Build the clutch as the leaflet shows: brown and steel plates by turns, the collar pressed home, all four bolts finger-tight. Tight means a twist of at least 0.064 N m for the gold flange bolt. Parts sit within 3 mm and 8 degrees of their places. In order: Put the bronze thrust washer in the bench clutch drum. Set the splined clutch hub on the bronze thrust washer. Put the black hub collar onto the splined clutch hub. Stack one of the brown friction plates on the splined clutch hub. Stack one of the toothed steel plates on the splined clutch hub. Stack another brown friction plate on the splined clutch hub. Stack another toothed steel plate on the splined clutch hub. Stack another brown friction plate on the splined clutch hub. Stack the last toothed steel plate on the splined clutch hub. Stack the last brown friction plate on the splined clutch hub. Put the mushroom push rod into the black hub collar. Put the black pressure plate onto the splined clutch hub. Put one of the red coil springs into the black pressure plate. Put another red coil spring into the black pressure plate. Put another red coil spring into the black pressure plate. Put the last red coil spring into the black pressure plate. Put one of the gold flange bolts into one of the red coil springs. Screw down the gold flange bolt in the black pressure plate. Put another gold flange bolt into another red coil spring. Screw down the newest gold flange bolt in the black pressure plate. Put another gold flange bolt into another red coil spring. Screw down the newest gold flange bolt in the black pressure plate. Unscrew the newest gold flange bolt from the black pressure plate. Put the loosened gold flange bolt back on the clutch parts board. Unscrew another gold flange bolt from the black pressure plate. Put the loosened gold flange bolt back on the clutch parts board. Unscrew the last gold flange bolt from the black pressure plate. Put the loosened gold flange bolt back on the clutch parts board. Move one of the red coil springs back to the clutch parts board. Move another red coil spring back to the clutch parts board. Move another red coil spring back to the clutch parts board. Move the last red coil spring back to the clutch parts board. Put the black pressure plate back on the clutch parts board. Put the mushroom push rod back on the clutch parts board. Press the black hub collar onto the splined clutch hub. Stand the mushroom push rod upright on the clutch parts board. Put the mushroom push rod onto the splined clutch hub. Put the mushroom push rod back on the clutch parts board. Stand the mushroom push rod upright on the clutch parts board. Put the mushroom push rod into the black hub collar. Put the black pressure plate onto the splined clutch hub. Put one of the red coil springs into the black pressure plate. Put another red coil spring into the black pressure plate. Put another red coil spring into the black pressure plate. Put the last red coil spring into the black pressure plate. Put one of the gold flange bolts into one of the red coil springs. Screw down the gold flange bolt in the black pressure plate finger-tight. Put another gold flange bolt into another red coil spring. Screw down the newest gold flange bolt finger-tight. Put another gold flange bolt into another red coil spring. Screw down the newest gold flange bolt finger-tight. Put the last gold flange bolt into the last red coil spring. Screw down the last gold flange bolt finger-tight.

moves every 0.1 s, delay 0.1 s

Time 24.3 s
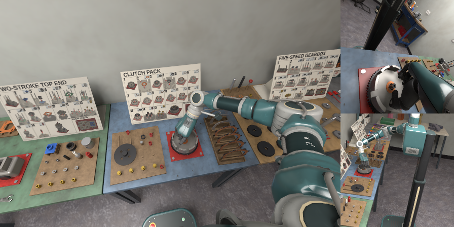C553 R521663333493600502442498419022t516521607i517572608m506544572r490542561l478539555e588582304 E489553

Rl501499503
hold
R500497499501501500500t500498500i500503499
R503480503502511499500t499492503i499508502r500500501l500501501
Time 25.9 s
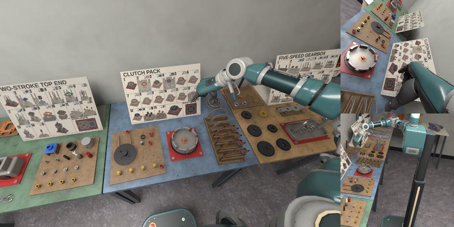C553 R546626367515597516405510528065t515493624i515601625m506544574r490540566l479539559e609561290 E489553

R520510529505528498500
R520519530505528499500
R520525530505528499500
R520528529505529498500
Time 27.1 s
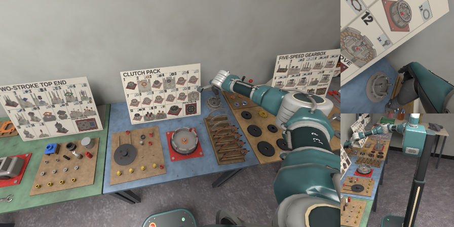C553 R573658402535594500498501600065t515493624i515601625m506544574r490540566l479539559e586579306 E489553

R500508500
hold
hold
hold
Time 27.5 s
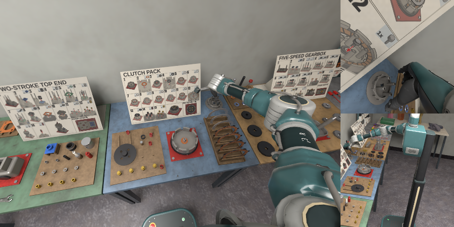C553 R573661403536593500502499600065t515493624i515601625m506544574r490540566l479539559e583581307 E489553

hold
hold
R499499498
hold
R499499498
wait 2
R502512498
R504525498499501500500
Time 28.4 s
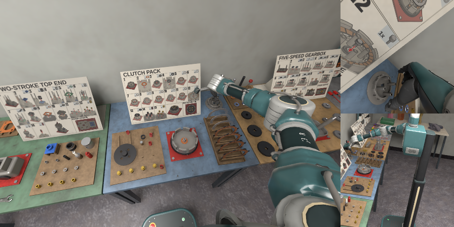C553 R573661403536593500502499600065t515493624i515601625m506544574r490540566l479539559e583582307 E489553

R503529498e481513504
R500524499
R499518499
R499514498
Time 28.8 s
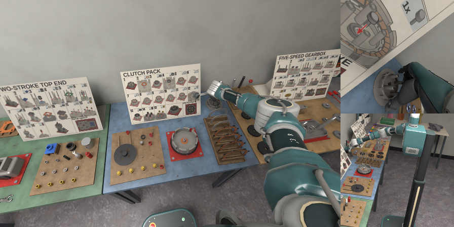C553 R575673402536593498503501600065t515493624i515601625m506544574r490540566l479539559e576587308 E489553

R499507498
R499502498
hold
hold
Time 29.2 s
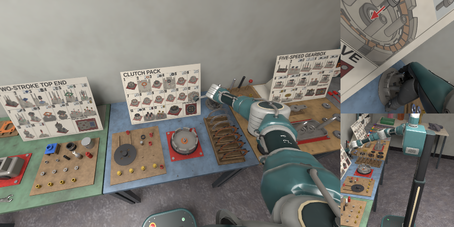C553 R575676402536593498503501600065t515493624i515601625m506544574r490540566l479539559e574589309 E489553

hold
hold
R499498498
R500498498
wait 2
R499498498
hold
Rt500504500i500496500
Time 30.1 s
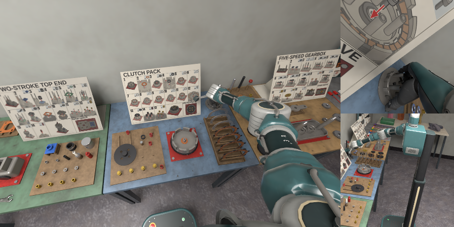C553 R575676402536593498503500600065t515493624i515601625m506544574r490540566l479539559e575589309 E489553

hold
Rt500504500i500496500
Rt500504500i500502500
Rt500504500
Rt500504500
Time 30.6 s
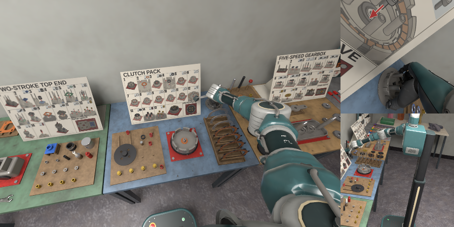C553 R575676402536593498503500600057t515499625i515599625m506544574r490540566l479539559e575589309 E489553

Rt500503500
Rt500503499
Rt500502500i500498501
Rt500506501i500492502m500500499r500500499l500500499
Rt500513501i500485502m500500497r500500497l500500497
Rt501517500i501482502l501500497
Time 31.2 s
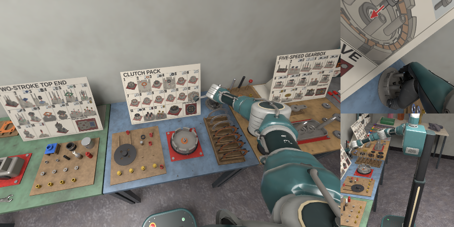C553 R575676402536593498503500600053t515503625i515597626m506544573r490540566l479539559e575588309 E489553

Rt501517500m500500497r500500497
Rt501517499m500500497r500500497l501501498
Rm500500497l501501498
Ri501485501m500500497r500500497l500500498
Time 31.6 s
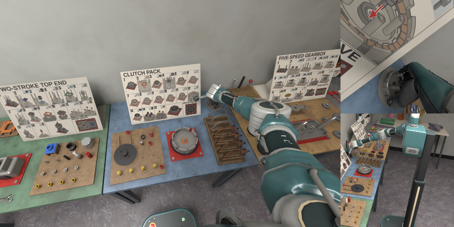C553 R575676402536593498503500600050t515504625i515594626m506544570r490540562l479540556e575588309 E489553

Rm500500497l500500498
Rm500500497r500501497l500500498
hold
R499494498m500501497r500501498l500501498
R499486498
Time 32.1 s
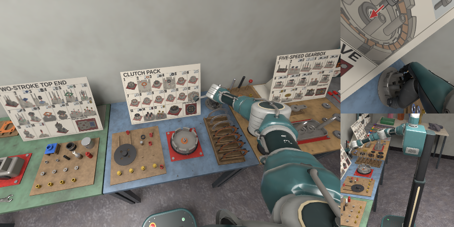C553 R575676402536593498503501600050t515505625i515595626m506544564r490541558l479540552e575588308 E489553

R498474497t500516500r500501498
R496462493501499500500
R491455486
R485455479500499500500r499502499l500501500e528476491
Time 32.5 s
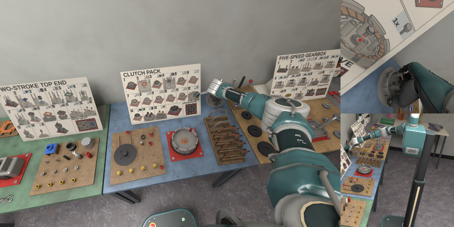C553 R573664400536593499502500600050t515505625i516595626m506545563r490542556l478541551e582584307 E489553

R479459473499498500500e525478490
R477463469499498500500e522483489
R476464467500498500500e519484490
R475465467500497500500
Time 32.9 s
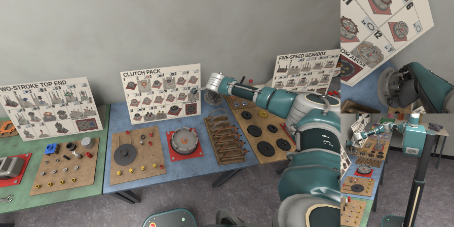C553 R563646388536593501499499600050t515505625i516594626m506545563r490543556l478542551e596573301 E489553

R475465467499497500500
R475466466499498500500
R473470465499498500500
R472478462499497500500
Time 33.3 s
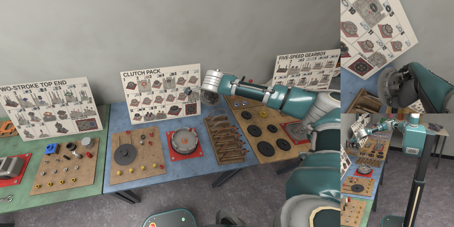C553 R553632374536593502495500600050t515505625i516594626m506545563r490543556l478542551e601568298 E489553

R470489461500497500500
R470503460500497500500e497503502
R470515461499497500500
R471521462499497500500
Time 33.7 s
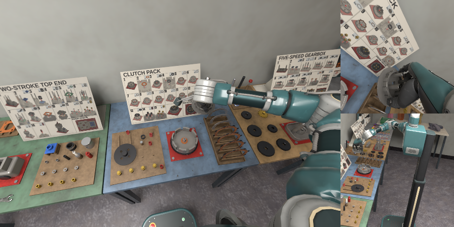C553 R540632358536593504490499600050t515505625i516594626m506545563r490543556l478542551e600570298 E489553

R471525462
R472526463500498500500
R473527465500497500500
R475529467500497500500e484520505
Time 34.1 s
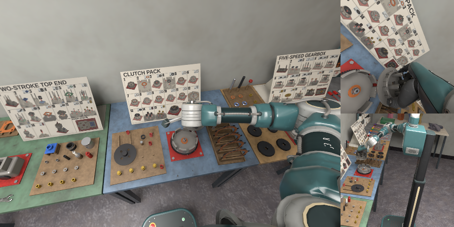C553 R529644343536593505486500599050t515505625i516594626m506545563r490543556l478542551e594579301 E489553

R478529471500498500500e484520504
R483526478500498500500e487517502
R490519486
R496508494
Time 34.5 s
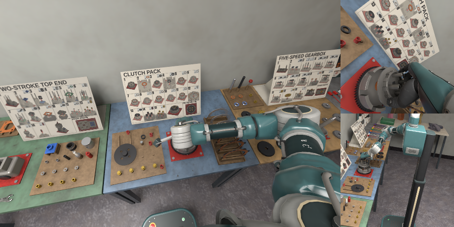C553 R522655334535593506484500599050t515505625i516594626m506545563r490543556l478542551e588586302 E489553

hold
hold
hold
hold
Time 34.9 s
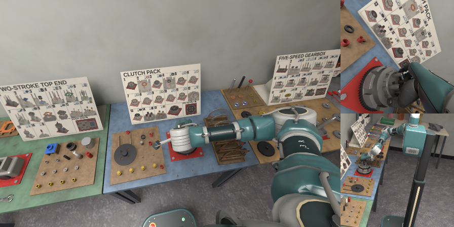C553 R521656333535593506484500599050t515505625i516594626m506545563r490543556l478542551e588587302 E489553

R499499499
R499499500
hold
R499499499
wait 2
R499503497500501501500
R499508496499502502500
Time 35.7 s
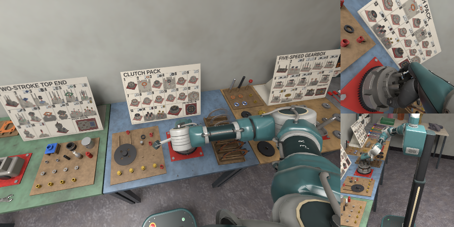C553 R521656334535593506484500599050t515505625i516594626m506545563r490543556l478542551e588587302 E489553

R499510496499502501500
R499509498
R499505498
hold
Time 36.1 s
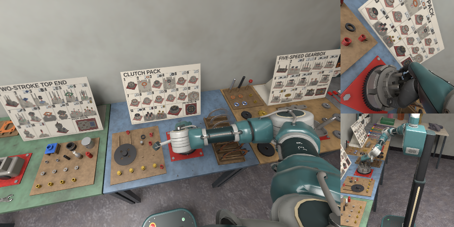C553 R521660333534594504486501599050t515505625i516594626m506545563r490543556l478542551e588589301 E489553

R499499499
hold
R499499499
R499501499
R499503499
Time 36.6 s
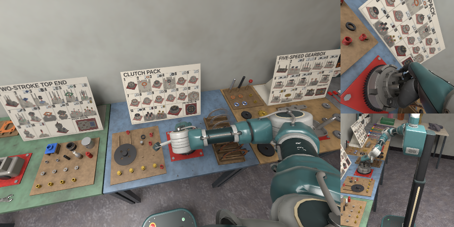C553 R521661333534594504486501599050t515505625i516594626m506545563r490543556l478542551e587589301 E489553

R499504499
R499503499
R499503499
R499504499
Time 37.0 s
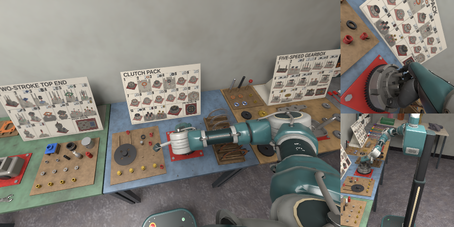C553 R521663333534594504486501599050t515505625i516594626m506545563r490543556l478542551e587590301 E489553

R499504499
R499504499
R499503499
R499503498t501516500
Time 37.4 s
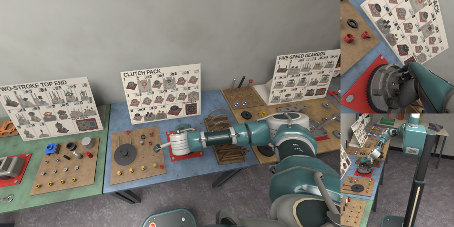C553 R521665333534594504486501599050t515505625i516594626m506545563r490543556l478542551e586591300 E489553

R499504498
R499504499
hold
hold
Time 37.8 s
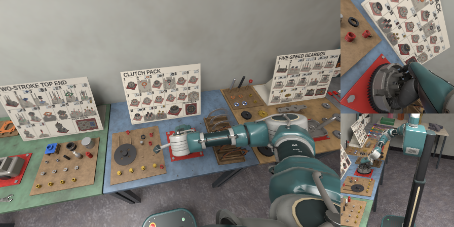C553 R521667333534594504486501599050t515505625i515595626m506545563r490543556l478542551e586592300 E489553

R500501499t501508500i500493501
R500500499t501500500i501500500
R500499499t500499500i500501500
R499497499t500499500i500501500
R499492499
R499485499e503491503
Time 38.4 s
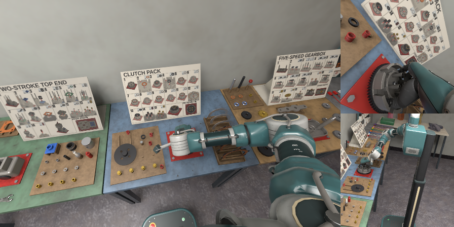C553 R521665333534594504486501599053t515503625i515597626m506545563r490543556l478542551e587591300 E489553

R500476499e505487504
R500470498t500496500m500499504r500498504l501498502e507486503
R499463498t500495500i500499500m500499506l500499503e507485503
R499461499m500500506r500498507l501498506e507484504
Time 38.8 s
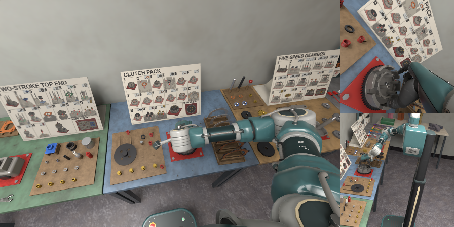C553 R521653332534594504486501599055t515500625i515596626m506544566r490541559l478541553e589586302 E489553

R500475499t500498500m500500506r500500504l500499504
Rm500500505r500500504
R499499499m500499504l500500502
Rr500500502
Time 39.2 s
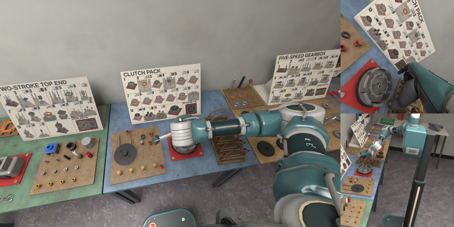C553 R521647333534594504486501599057t515498625i515596626m506543573r490541564l478540558e590583303 E489553

Rm500500501r500500502 B499500500
Rl501500501 B492500500
Rr500499501 B479499500
B464498500
Rl500500501 B452497500
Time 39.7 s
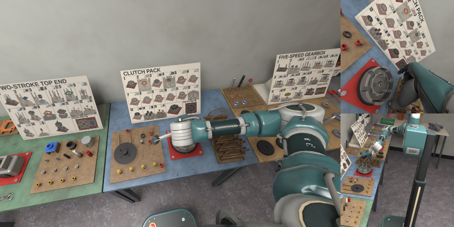C553 R522647331534594504486501599057t515498625i515596626m506544574r490541566l479539559e591583298 E489553

B445497500
B444497500
B448498500
B457498500
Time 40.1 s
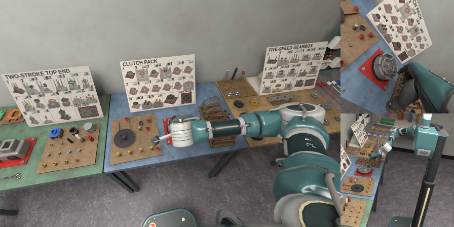C553 R521646332534594504486501599057t515498625i515596626m506544574r490540566l479539560e590583301 E489553

B469498500
B484499500
hold
hold
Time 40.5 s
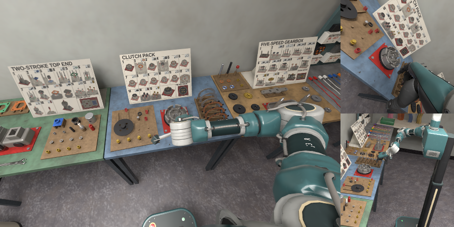C553 R521646334534594505486500599057t515498625i515596626m506544574r490540566l479539560e589583304 E489553

hold
hold
hold
hold
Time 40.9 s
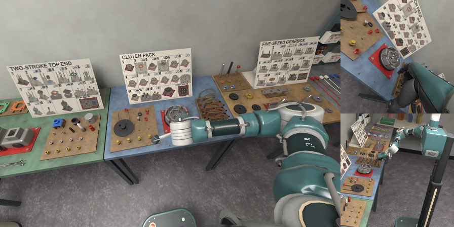C553 R521647332534594504486501599057t515498625i515596626m506544574r490540566l479539560e590583302 E489553

hold
hold
hold
hold
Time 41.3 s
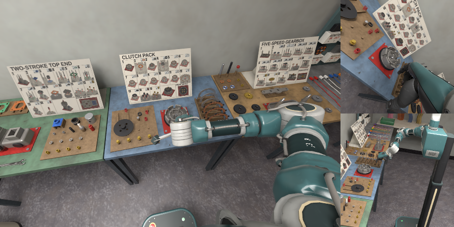C553 R521647333534594504486501599057t515498625i515596626m506544574r490540566l479539560e590583303 E489553

R486494509501491499500t501504500i500497500
R471491519502482499500t501507498i500491494
R462498525502480499500t500510492i500490492
R460508528501482499500t500511485i500490486
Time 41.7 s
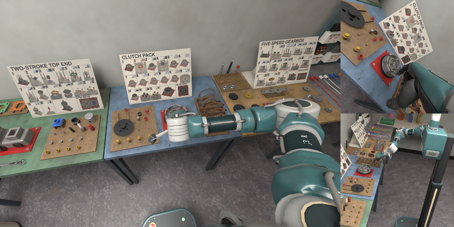C553 R511645340533593513466499594044t516506622i515586621m506544574r490540566l479539560e585582307 E489553

R460513529501483499500t501510485i501490487e475501514
R460513529502482500500t501511490i501490491e475499513
R460513528502482500500t500505495i501492496e474500512
R459513528502482500500i500498499
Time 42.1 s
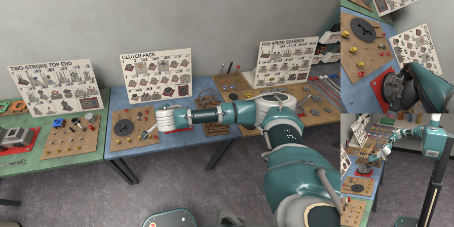C553 R495651354530593522443499582025t516519607i516573608m506544574r490540566l479539560e573582313 E489553

R459513529502482500500t500504499i500498499
R460513529502482500500t500505499i501495498m500500499r500500499l500500499
R460513529502482499500t500501500i500498500m500500501r501500500l500499500
R460513529502482499500t501500500i500498500m500500501r501500500
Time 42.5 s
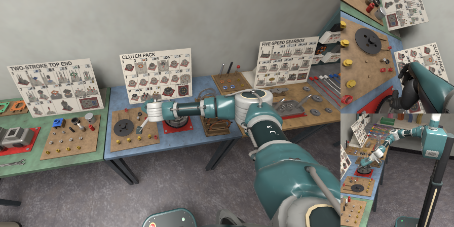C553 R477657367524592531424498565019t516522606i517569607m506544574r490540566l478539559e560583317 E489553

R460514529501482500500t501501501i500502501r500500501e459497508
R461515527501482500500e456496506
R467518523502483500500t500501500
R475520517502484500500
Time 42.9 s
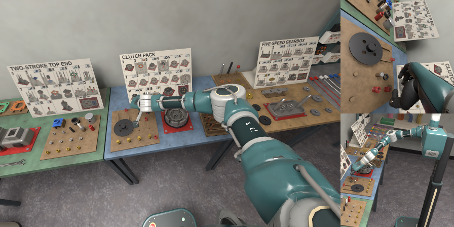C553 R463662379517591537411498545019t517523607i517571608m506544575r490540566l478539560e546582319 E489553

R487514509501490500500
R496504503
hold
hold
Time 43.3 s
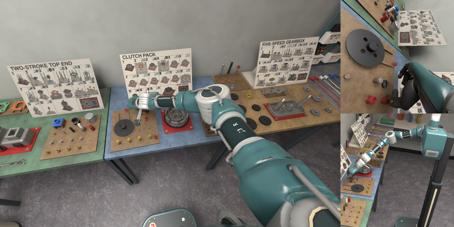C553 R458667383513591540406498535019t517523606i517571608m506544575r490540566l478539560e537582319 E489553

hold
hold
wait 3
R500514499
R500527500500499500500
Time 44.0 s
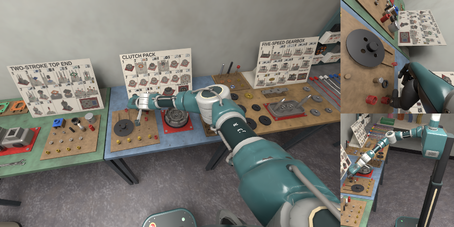C553 R458668383513591540406498535019t517523606i517571608m506544575r490540566l478539560e535584318 E489553

R500529499
R500521499501500501500
R500511498
R500503498
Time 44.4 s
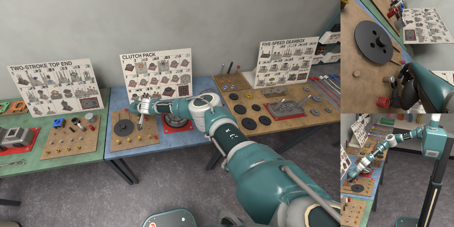C553 R458678383512591540406497534020t517523606i517571608m506544575r490540566l478539560e531589315 E489553

hold
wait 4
R500498498
hold
R500499498
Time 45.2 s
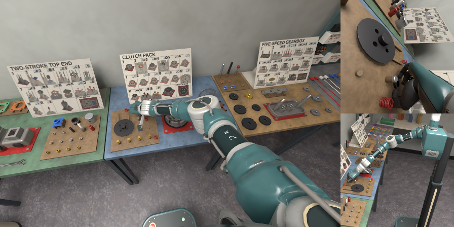C553 R458679383512591541406497534020t517523606i517571608m506544575r490540566l478539560e531590315 E489553

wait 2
R500500498
R500501498
R500503497
R500503497500500499500
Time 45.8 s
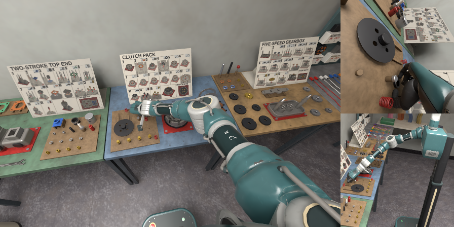C553 R458679383512591541406497534020t517523606i517571608m506544575r490540566l478539560e531590315 E489553

R500499498500500500500
R500498498500500500500
R500499499
hold
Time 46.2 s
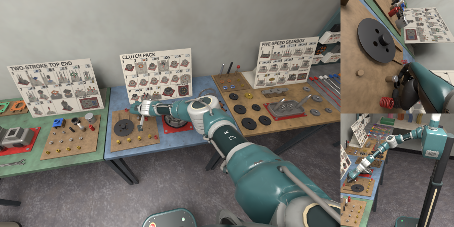C553 R458679383512591540406497534020t517523606i517571608m506544575r490540566l478539560e531590315 E489553

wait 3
R500500497
hold
hold
R500500498
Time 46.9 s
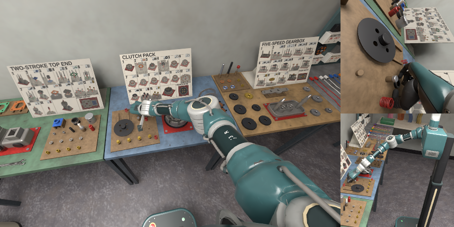C553 R458679383512591540406497534019t516523606i517571608m506544575r490540566l478539560e531590315 E489553

hold
Rt501502500i500497500
Rt501505500i500495500
R500501498
Ri501495500
Ri501495500
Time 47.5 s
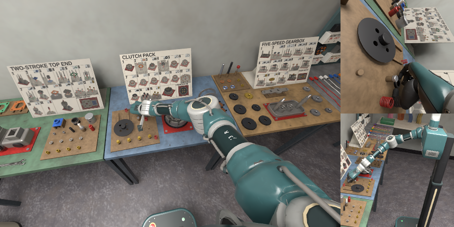C553 R458679383512591540406497534015t517526606i517568608m506544575r490540566l478539560e530590315 E489553

hold
Rt500499500i500495500
Ri500498499m500500499r500500499
Rt500503499i500497498m500500497r500500497l501501498
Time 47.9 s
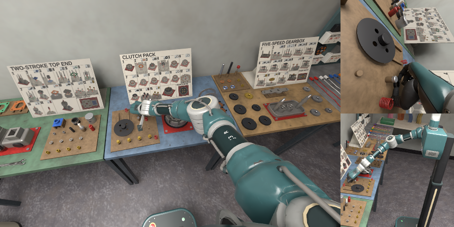C553 R458679384511591541406497534013t517526606i517565608m506543574r490540566l478539560e530590315 E489553

hold
Rt501504499i501497499m500500497r500500497l501501497
R500500498i501496499m500500497r500500497
Rm500500497r500500497l500500498
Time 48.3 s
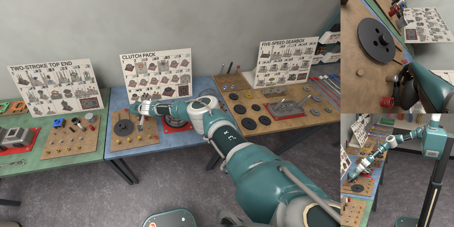C553 R458680383512591540406497534011t517528606i518565607m506544570r490540562l479540556e530590315 E489553

R500499498m500500497r500500497l500500498
R499494498
R500488498i500496499m500500497r500501498l500501498
R504479497500503500500t500501499i500497499
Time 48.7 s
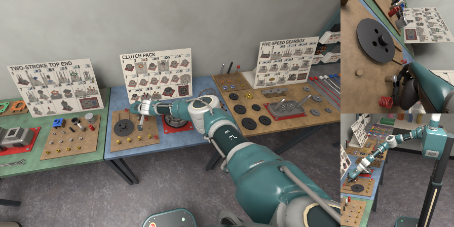C553 R459677383512591540406497534010t518529606i518565608m506544567r490540560l479540554e532589316 E489553

R510472496500506500500m500500499r500501500
R521469494500512500500m500500501l500500501
R531470492500518500500m500500502
R538473492501522500500e537495500
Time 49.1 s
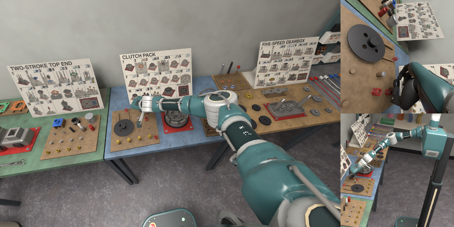C553 R467665381518591538413497550011t518529606i518565608m506544567r490541560l478541554e547586317 E489553

R540476492501523500500i501496499
R542480491500524500500t500502499m500500499l501500499
R543485491499525499500m500501498r499501499
R545489491500526499500r499501498l500500498e521498496
